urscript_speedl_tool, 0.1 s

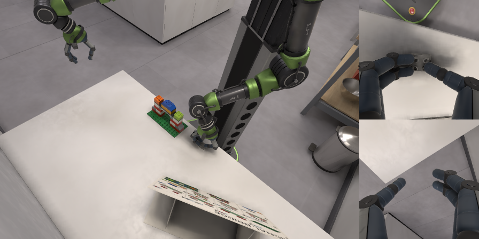R -369 666 813, 1 100 1, -94 1 -34, 46, tips 0 -33 146, 12 31 146, -12 31 146. L 201 862 509, 0 100 0, 83 0 -56, 15, tips 0 16 129, 12 -16 131, -12 -16 131. Base. Camera 1629, 9 80 60, 99 -11 0

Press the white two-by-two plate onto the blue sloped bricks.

speedl(in_tool([0.000, 0.000, 0.000, 0.00, 0.00, 0.00]), a=5) # right
rq_move(161) # right
set_thumb([0.000, 0.000, 0.000]) # right
set_index([0.000, 0.000, 0.000]) # right
set_middle([0.000, 0.000, 0.000]) # right
speedl(in_tool([-0.005, 0.001, -0.011, 0.00, 0.00, 0.00]), a=5) # left
rq_move(255) # left
set_thumb([0.000, 0.003, -0.010]) # left
set_index([0.000, -0.011, -0.008]) # left
set_middle([0.000, 0.000, 0.000]) # left
set_base([0.000, 0.000, 0.00])
